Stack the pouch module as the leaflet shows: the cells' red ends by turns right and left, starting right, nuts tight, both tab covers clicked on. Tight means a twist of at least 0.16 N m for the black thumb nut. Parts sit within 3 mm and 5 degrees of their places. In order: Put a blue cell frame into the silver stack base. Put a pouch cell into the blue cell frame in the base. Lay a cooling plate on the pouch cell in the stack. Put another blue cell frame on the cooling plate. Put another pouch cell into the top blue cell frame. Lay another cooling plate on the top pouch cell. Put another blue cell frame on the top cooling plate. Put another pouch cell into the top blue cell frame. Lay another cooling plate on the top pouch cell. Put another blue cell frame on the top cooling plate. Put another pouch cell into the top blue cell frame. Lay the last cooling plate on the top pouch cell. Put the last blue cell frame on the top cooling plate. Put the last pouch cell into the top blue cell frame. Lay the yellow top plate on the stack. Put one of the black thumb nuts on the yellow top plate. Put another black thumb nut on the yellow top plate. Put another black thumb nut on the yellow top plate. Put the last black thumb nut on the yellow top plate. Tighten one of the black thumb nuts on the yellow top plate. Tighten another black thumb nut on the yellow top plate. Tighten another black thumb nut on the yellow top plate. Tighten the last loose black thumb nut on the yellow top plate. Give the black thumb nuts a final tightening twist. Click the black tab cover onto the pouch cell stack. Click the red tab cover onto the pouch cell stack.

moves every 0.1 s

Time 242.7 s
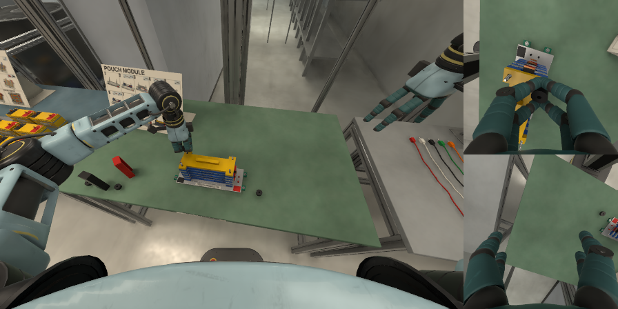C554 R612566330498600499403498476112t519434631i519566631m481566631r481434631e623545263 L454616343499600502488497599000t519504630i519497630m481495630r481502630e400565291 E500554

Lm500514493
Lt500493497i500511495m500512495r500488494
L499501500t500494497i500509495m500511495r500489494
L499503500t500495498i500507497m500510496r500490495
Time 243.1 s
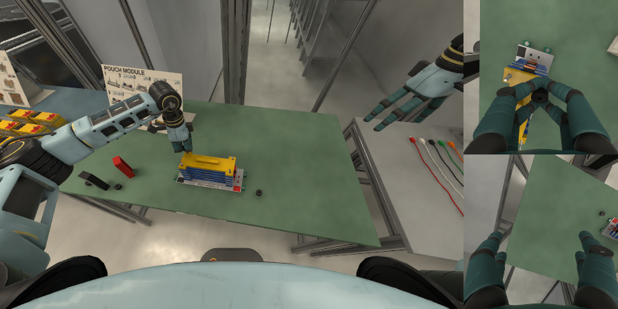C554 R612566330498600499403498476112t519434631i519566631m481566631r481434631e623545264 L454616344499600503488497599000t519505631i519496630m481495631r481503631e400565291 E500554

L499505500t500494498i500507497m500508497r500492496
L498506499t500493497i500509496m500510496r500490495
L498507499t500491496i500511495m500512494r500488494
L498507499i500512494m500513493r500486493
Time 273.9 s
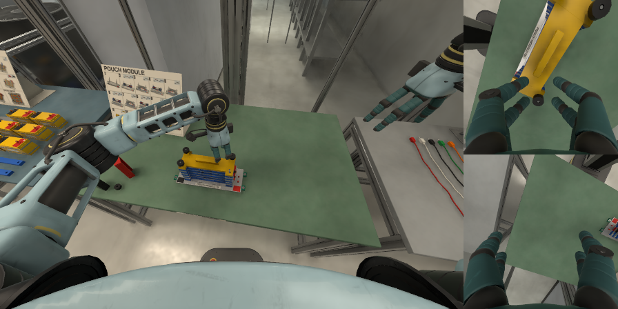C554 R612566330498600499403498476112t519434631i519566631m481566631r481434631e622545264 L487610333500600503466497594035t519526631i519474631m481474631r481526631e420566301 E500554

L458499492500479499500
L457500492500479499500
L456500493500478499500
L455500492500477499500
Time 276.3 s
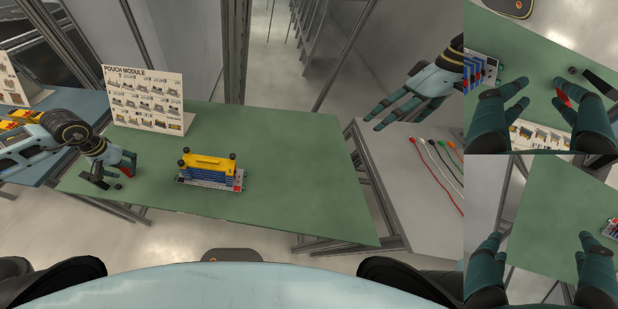C554 R612566331498600499403498476112t519434631i519566631m481566631r481434631e623545264 L405616318495600509403497475036t519526631i519474631m481474631r481526631e373551247 E500554

L456506492502478501500
L458506491502479500500
L459506490501480501500
L461507489501481501500
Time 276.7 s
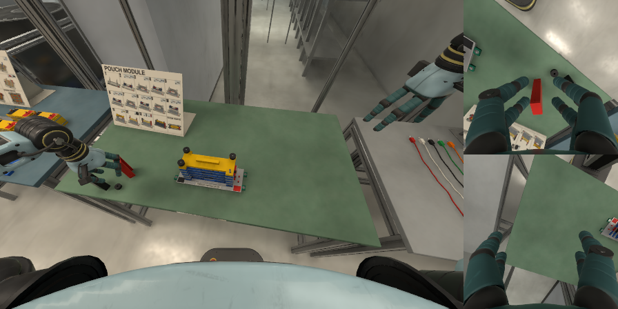C554 R612565331498600499403498476112t519434631i519566631m481566631r481434631e623545264 L392618316493599509412497453036t519526631i519474631m481474631r481526631e373546241 E500554

L466517491501483501500
L474528493501486501500
L484541496
L492549497
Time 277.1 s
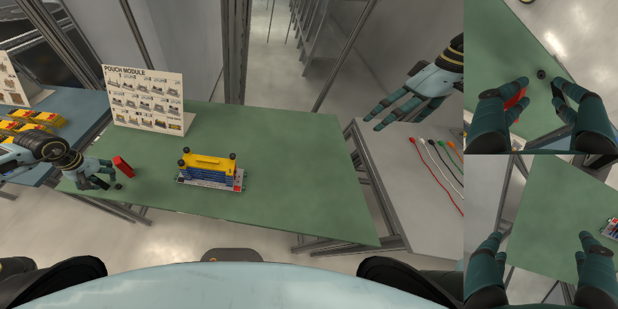C554 R612565331498600499403498476112t519434631i519566631m481566631r481434631e623545264 L384628314491599508420497440036t519526631i519474631m481474631r481526631e373545239 E500554

L498545499500498500500
L501535499
L501521499
hold
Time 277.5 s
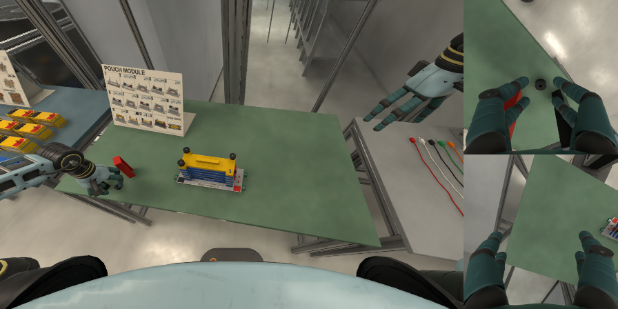C554 R613565331499600499403498476112t519434631i519566631m481566631r481434631e623545264 L384639314491599507421497439036t519526631i519474631m481474631r481526631e373549243 E500554

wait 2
L501500499
hold
L500503499
L500509498501500500500
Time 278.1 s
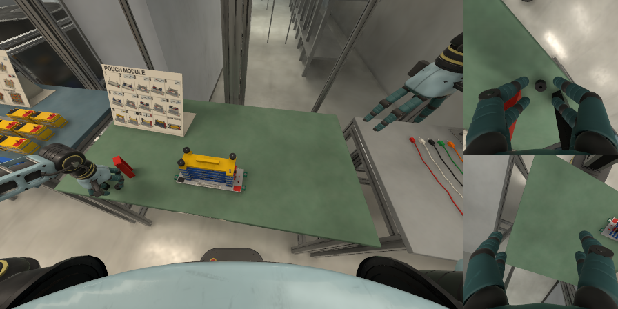C554 R612566331498600499403498476112t519434631i519566631m481566631r481434631e623545264 L384639314491599508421497439036t519526631i519474631m481474631r481526631e373550243 E500554

L499517498
L500523499
L500524500
L501521499
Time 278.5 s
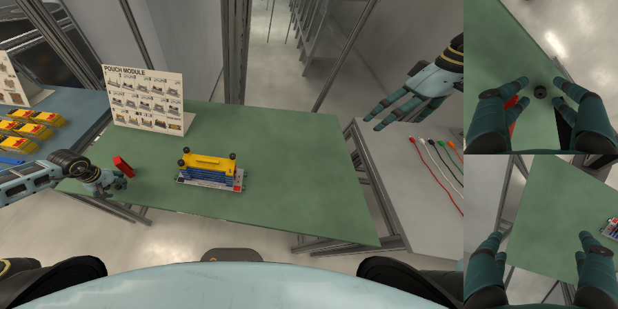C554 R612565331498600499403498476112t519434631i519566631m481566631r481434631e623545264 L383646314491599508421498439036t519526631i519474631m481474631r481526631e373552245 E500554

L501515499
hold
hold
hold
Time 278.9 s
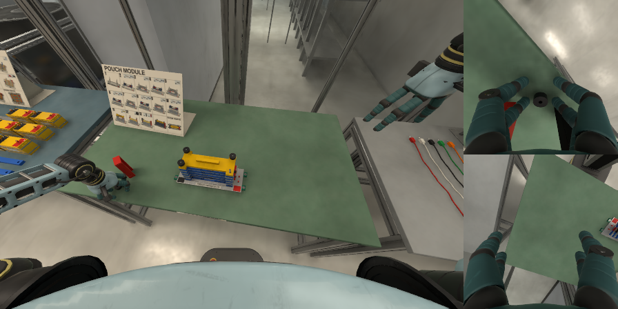C554 R612565331498600499403498476112t519434631i519566631m481566631r481434631e623545264 L384650314491599508421498439036t519526631i519474631m481474631r481526631e373554246 E500554

Lt500490500i500506500m500505500r500490500
hold
Lt500495500m500505500r500495500
Lt500497500i500506500m500505500r500496500
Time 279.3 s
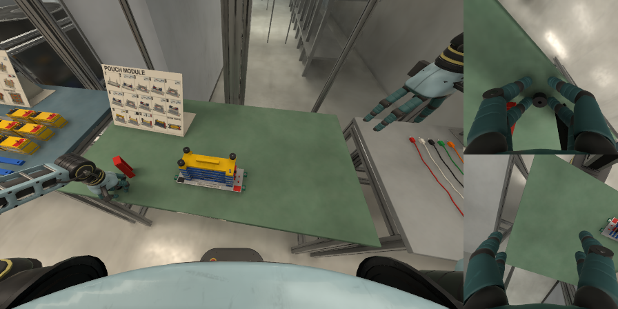C554 R612566331498600499403498476112t519434631i519566631m481566631r481434631e623545264 L384650314491599508421498439022t519518631i519480631m481479631r481519631e373554246 E500554

Lm500505500
Lt500498499i500502499m500502499r500497499
Lt500495498i500507497m500508497r500491497
L500500499t499500500i500501500m500504500r500497500
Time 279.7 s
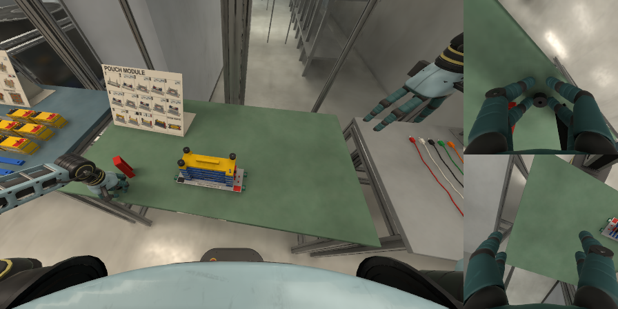C554 R612566331498600499403498476112t519434631i519566631m481566631r481434631e623545264 L384650314491599508421498439012t519514630i519485630m481481631r481517631e373554246 E500554

Lt500501501m500505500r500498500
Lt500502501m500506500r500497500
hold
Lm500506499r500496499
Lm500507498r500495498
hold
L501499498m500507498r500494498
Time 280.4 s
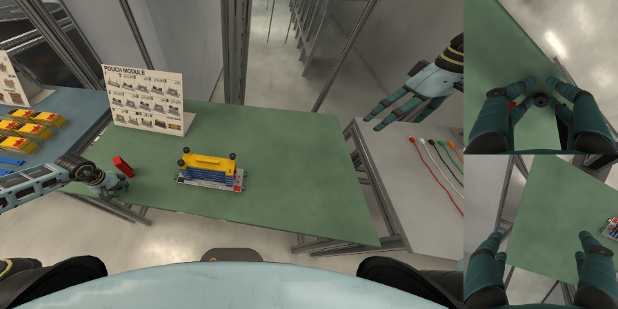C554 R612566331498600499403498476112t519434631i519566631m481566631r481434631e623545264 L384650314491599508421498439016t519516631i519484631m481482632r481519632e373554246 E500554

L505496495m500507498
L511492492m500508498r500493498
L516493489
L519497487m500508497r500492498
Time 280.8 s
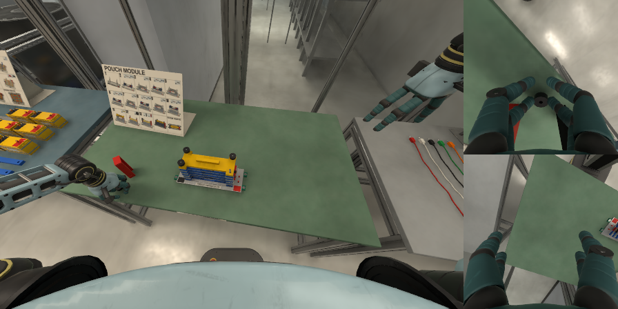C554 R612565331499600499403498476112t519434631i519566631m481566631r481434631e623545264 L387648312490599509421498439016t519516631i519484631m481482632r481519632e373552245 E500554

L520503487m500509497
L519508488r500491497
L513507492m500509497
L507505495t500506500i500494500m500503497r500496497
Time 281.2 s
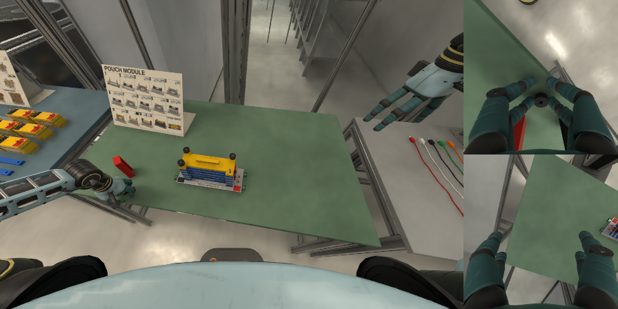C554 R612566331498600499403498476112t519434631i519566631m481566631r481434631e623545264 L393650308490599509421498439016t519516631i519484631m481483632r481519632e373552244 E500554

Lt500510500i500490500m500497498r500502498
Li500490500m500496498r500503498
Li500491500m500495498r500504498
Li500492500m500495500r500505500
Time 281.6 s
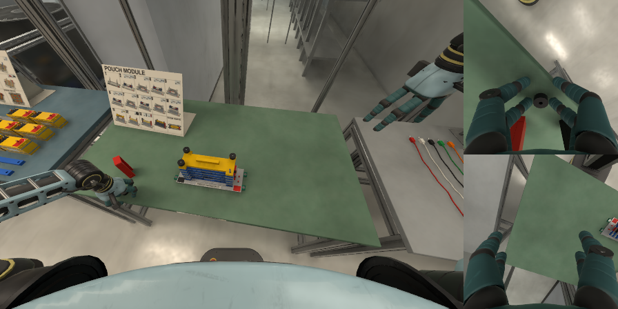C554 R612566331498600499403498476112t519434631i519566631m481566631r481434631e623545264 L393650308491599508421498439033t519526631i519476630m481478629r481522629e373552244 E500554

Li500493500m500495501r500504501
Li500494501m500497502r500503502
hold
Li500497501m500499501
hold
Li500498501
Li500499501
hold
L499494500500501501500t500495500i500504501m500505500r500495500
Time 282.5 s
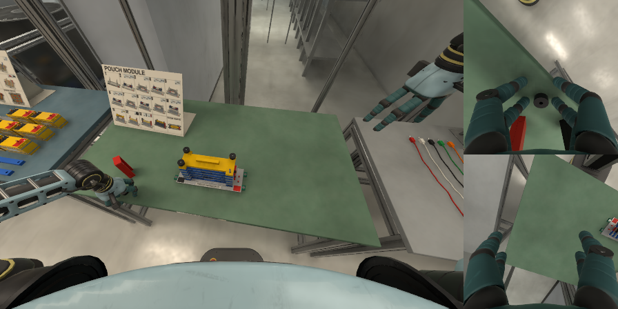C554 R612566331498600499403498476112t519434631i519566631m481566631r481434631e623545264 L393650308491599508421498439037t519526631i519472631m481474631r481526631e373552244 E500554

L497483500499502500500i500504500
L496470502498505499500t500495500i500505500m500505500r500495500
L494460503496509498500t500497500i500506500m500504500r500496500
L494459505495512497500t500499500i500501500m500501500r500499500
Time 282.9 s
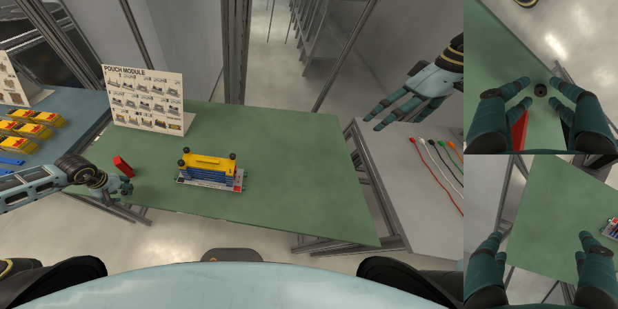C554 R612565331499600499403498476112t519434631i519566631m481566631r481434631e623545264 L392643309492599507418497443027t519520631i519477631m481479631r481520631e373549242 E500554

L493464507494515496500t500495499i500507498m500507498r500493498
L494478507493515496500t500499500i500503500m500501500r500499500
L494497506493514496500i500502500
L496511505495510498500
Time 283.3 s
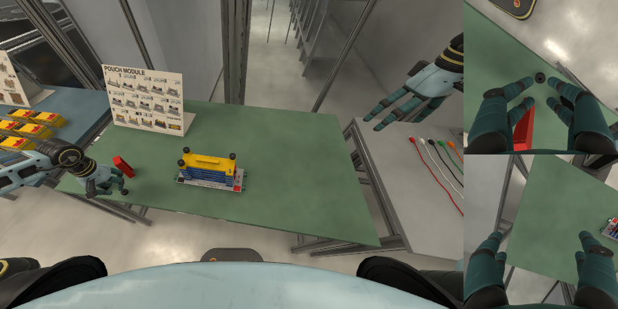C554 R612566331498600499403498476112t519434631i519566631m481566631r481434631e623545264 L390634311497600501409497458021t519518631i519481631m481482631r481518631e372548243 E500554

L498517503497506499500
L500515500
L500509499500501500500
hold
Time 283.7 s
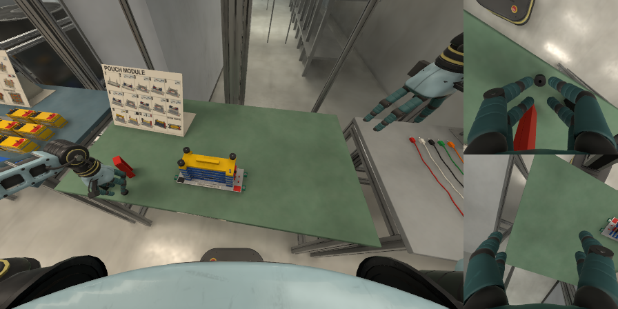C554 R613565331499600499403498476112t519434631i519566631m481566631r481434631e623545264 L389639312498600498407497463021t519519631i519481631m481481631r481518631e373552245 E500554

hold
hold
L500500499
hold
L501500499
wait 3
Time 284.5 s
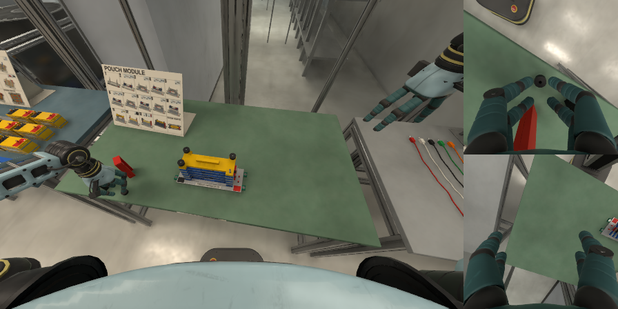C554 R612566331498600499403498476112t519434631i519566631m481566631r481434631e623545264 L389639312498600498407497463021t519519631i519481631m481481631r481518631e373552245 E500554

L500507499
L500515499
L499522499
L499524499
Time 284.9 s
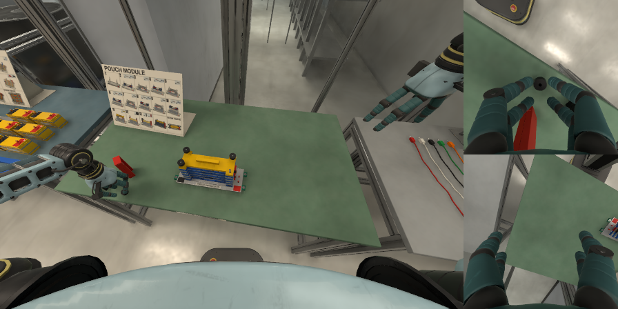C554 R612566331498600499403498476112t519434631i519566631m481566631r481434631e623545264 L389643312498600498407497463021t519519631i519481631m481481631r481518631e373553246 E500554

L500521498
L501517498
L501511498
hold
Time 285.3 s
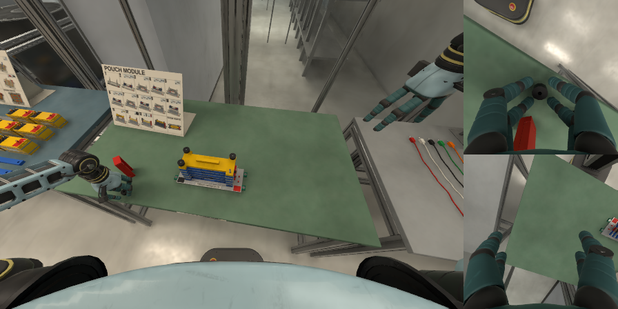C554 R612565331498600499403498476112t519434631i519566631m481566631r481434631e623545264 L389650311498600498407497463021t519519631i519481631m481481631r481518631e374556248 E500554

hold
Lt500495500i500505500m500505500r500495500
hold
Lt500495500m500505500r500495500
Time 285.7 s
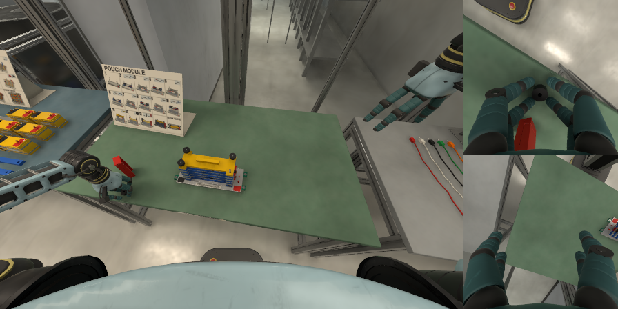C554 R613566331498600499403498476112t519434631i519566631m481566631r481434631e623545264 L389650311498600498407497463015t519515631i519484631m481484631r481516631e374556248 E500554

Lt500495500i500505500m500505500r500495500
Lt500495500i500505500m500505500r500495500
Lt500495500i500505500m500505500r500495500
Lt500495500i500505500m500505500r500495500
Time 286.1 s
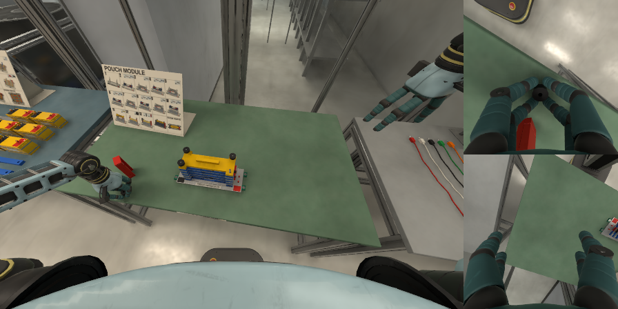C554 R612566331498600499403498476112t519434631i519566631m481566631r481434631e623545264 L389650311498600498407497463004t519509631i519489631m481490631r481510631e374556248 E500554

Lt500495500i500505500m500505500r500495500
Lt500496500i500505500m500505500r500495500
Lt500498499i500503499m500503499r500497499
Lt500493497i500510496m500510496r500490496
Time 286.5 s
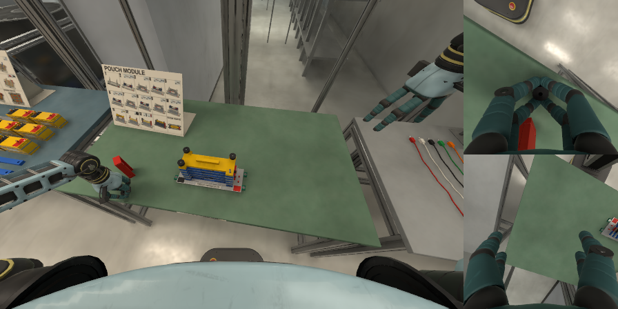C554 R612566331498600499403498476112t519434631i519566631m481566631r481434631e623545264 L389650311498600498407497463000t519506632i519492632m481493632r481507632e374556248 E500554

Lt500489495i500516492m500516492r500484492
Lt500488494i500518491m500518490r500482490
hold
Lm500515492
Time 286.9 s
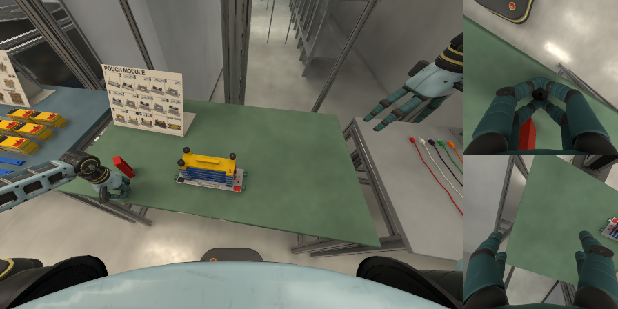C554 R612566331498600499403498476112t519434631i519566631m481566631r481434631e623545264 L389650311498600498407497463000t519502630i519496630m481497630r481503630e374556248 E500554

L500494499t500493497i500512494m500512494r500488494
L500484499t500495498i500510495m500510495r500490495
L501470499
L502455499
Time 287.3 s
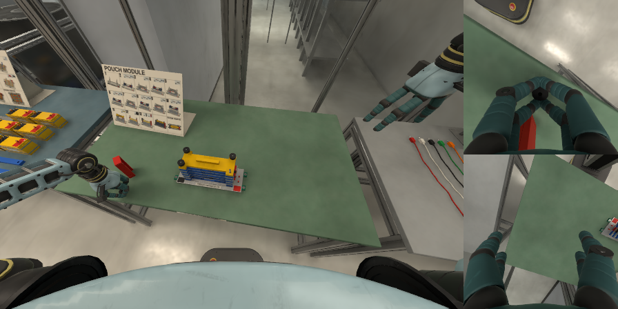C554 R613566331499600499403498476112t519434631i519566631m481566631r481434631e623545264 L389646311498600498407497463000t519502630i519495631m481496630r481503630e373554247 E500554

L507448500500501500500t499494497i500511494m500511495r500490495
L513450501500503500500t499492496i500513493m500513494r500488494
L522459502500505499500i500514492m500514492r500487493
L530471503500506499500t500490495i500515492m500515491r500486492
